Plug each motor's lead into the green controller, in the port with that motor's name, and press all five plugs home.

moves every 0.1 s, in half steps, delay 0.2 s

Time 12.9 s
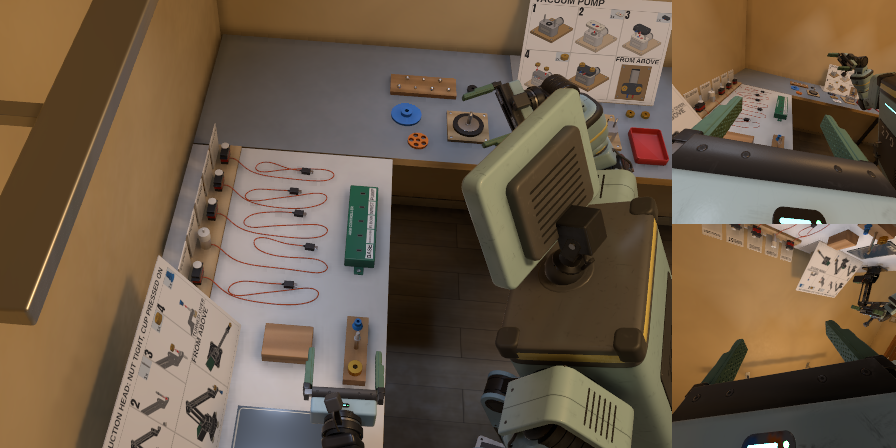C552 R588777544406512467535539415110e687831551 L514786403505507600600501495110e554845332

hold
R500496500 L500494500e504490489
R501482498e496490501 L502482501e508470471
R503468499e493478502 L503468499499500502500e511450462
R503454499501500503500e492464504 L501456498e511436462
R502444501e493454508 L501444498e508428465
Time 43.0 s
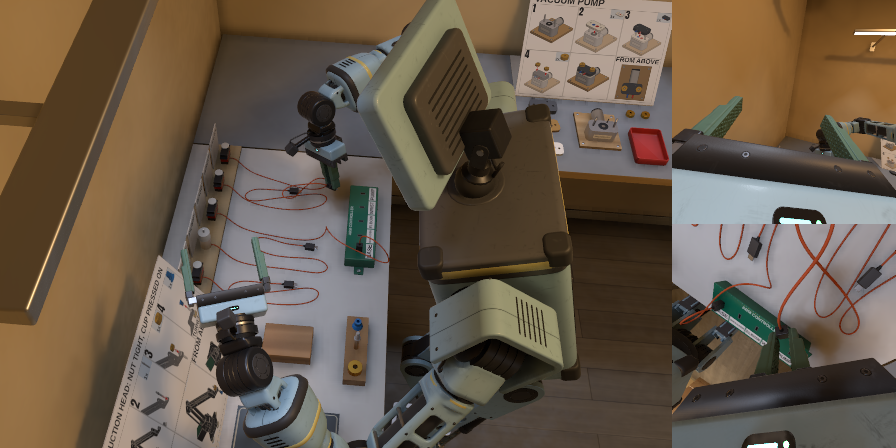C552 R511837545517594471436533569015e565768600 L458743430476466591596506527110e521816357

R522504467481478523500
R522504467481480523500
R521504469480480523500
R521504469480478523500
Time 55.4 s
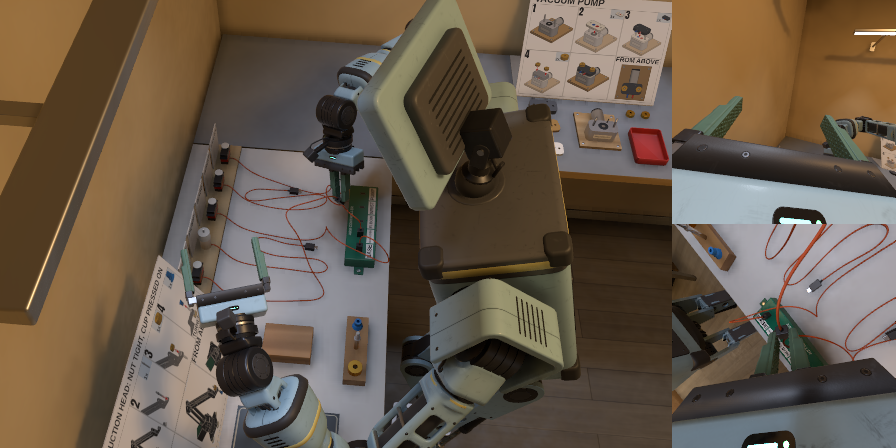C552 R516826527505591458417527548015e572765601 L458743430476466591596506527110e521816357

R530528523481480523500
R528532518481480523500
R525538513480480523500
R523542508480478523500
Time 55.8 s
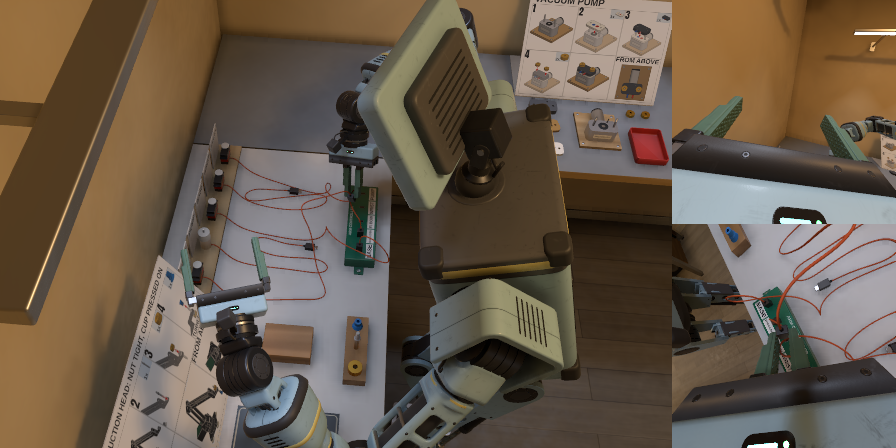C552 R523831532498584446406517531015e586761602 L458743430476466591596506527110e521816357

R518544502482478521500
R512544496485484518500
R507538492488488515500
R505522493495492509500
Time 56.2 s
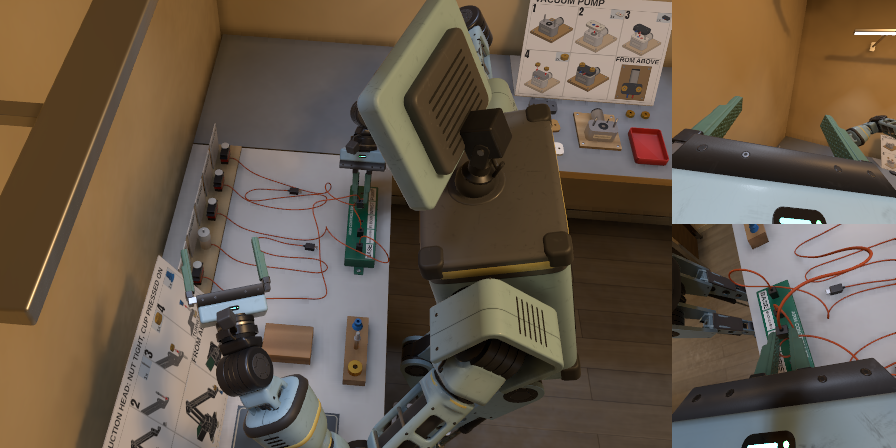C552 R528842533494574433401504513015e588761602 L458743431476466591596506527110e521816357

hold
hold
R500500500
R500502500
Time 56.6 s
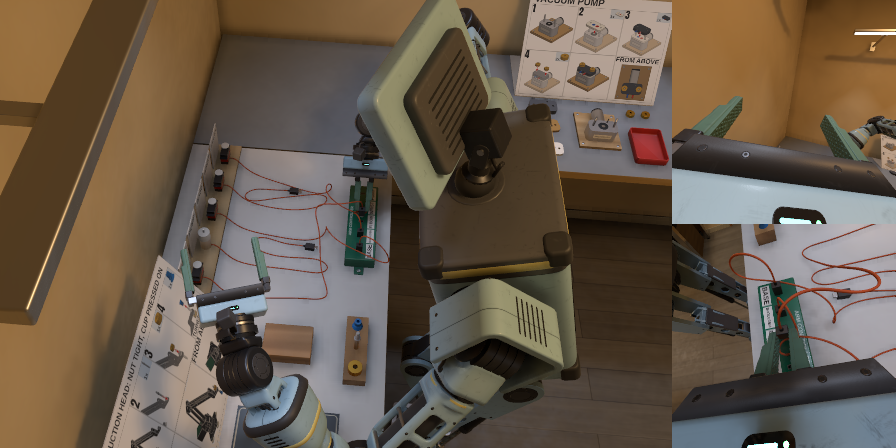C552 R529845532494572431400500509015e587762602 L458743430476466591596506527110e521816357

R501514498
R501524498
R498522499
R500516500
